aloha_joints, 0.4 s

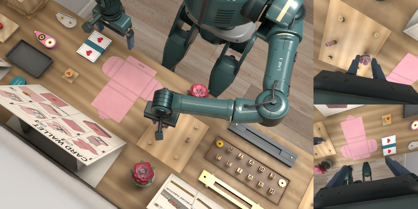R joints 86 48 -59 119 -78 116 -107, 367 -198 251, 0 0 -100, 0 -100 0, 110. L joints 90 22 -100 89 -90 80 -98, 476 59 60, 0 0 -100, 24 -97 0, 34. Torso joints 392. Base. Camera 769 217 1120, -30 -19 -94, -56 83 2
[1.567, 0.376, -1.751, 1.557, -1.571, 1.389, -1.719, 0.31, 1.509, 0.840, -1.027, 2.076, -1.353, 2.023, -1.866, 1.00, 0.392, 0.000, 0.000, 0.000]

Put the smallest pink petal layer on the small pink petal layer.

[1.613, 0.390, -1.720, 1.593, -1.534, 1.436, -1.750, 0.30, 1.509, 0.840, -1.027, 2.077, -1.353, 2.023, -1.866, 1.00, 0.392, 0.000, 0.000, 0.000]
